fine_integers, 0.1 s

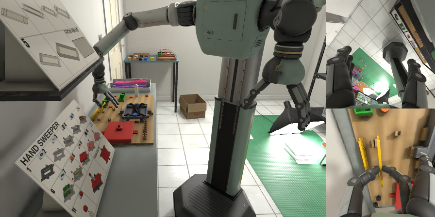R 425 -587 884, 0 0 -100, -72 69 0, 1, tips 0 -10 144, 23 90 139, 0 9 146, -23 90 139. L 455 359 1159, 0 0 -100, 0 -100 0, 126, tips 0 76 145, 23 -74 147, 0 -74 147, -23 -74 147. Base. Camera 1032 502 1400, -66 -63 -41, -69 72 0
42524,-58749,88396,12276,-28906,-8,141,0,-1023,14433,2303,9049,13883,0,888,14605,-2303,9037,13870,45488,35863,115870,-31416,-3,33,12610,0,7575,14486,2303,-7408,14653,0,-7408,14653,-2303,-7408,14653,0,0,0

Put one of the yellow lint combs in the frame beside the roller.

38993,-55972,89483,12253,-28850,-199,33,0,-356,14153,2303,8549,14183,0,-80,14193,-2303,8337,14270,45479,35851,115877,-31427,-3,37,12610,0,7575,14485,2303,-7410,14652,0,-7410,14652,-2303,-7410,14652,-4,-16,0
